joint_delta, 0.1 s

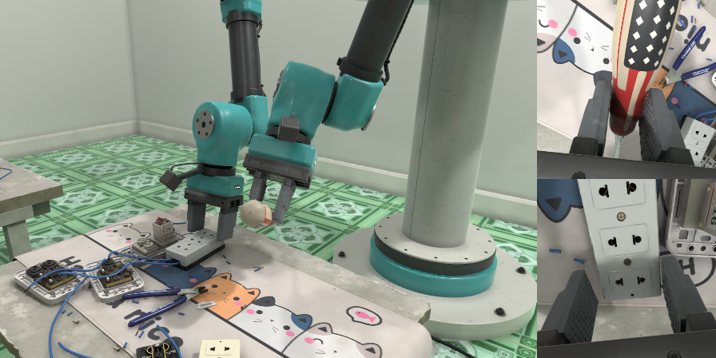R joints 11 104 65 -108 15 77, 666 -113 321, 20 6 -98, 29 -96 0, 56. L joints 4 98 79 -141 41 164, 689 65 420, 53 18 -83, 51 -85 14, 27. Camera 1073 484 660, -64 -70 -32, -74 68 1

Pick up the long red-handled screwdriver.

R493451564482506528500 L487504521468585514473
